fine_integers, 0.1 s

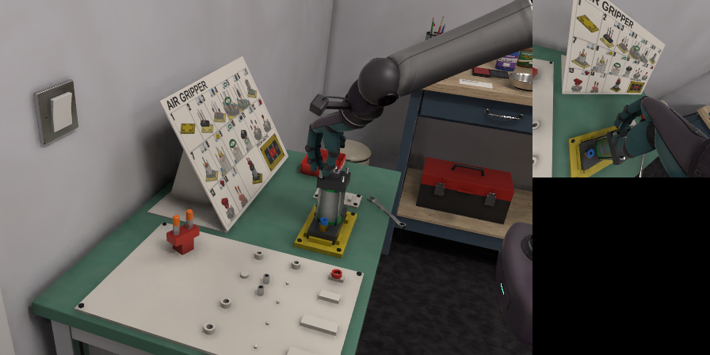R 515 -18 153, 0 0 -100, 74 -68 0, 14, tips 15 32 124, 24 61 126, 6 62 126, -10 40 66, -21 39 60. Base. Camera 344 881 588, 27 -85 -46, -94 -33 6
51527,-1841,15324,28752,12617,-25,1418,1510,3239,12417,2369,6142,12580,583,6173,12553,-956,4007,6592,-2105,3896,5982,0,0,0

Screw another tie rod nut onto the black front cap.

51393,-2003,16427,26833,16459,-57,1386,1490,3243,12396,2409,6192,12574,581,6181,12551,-959,3994,6633,-2094,3898,5995,0,-4,-1
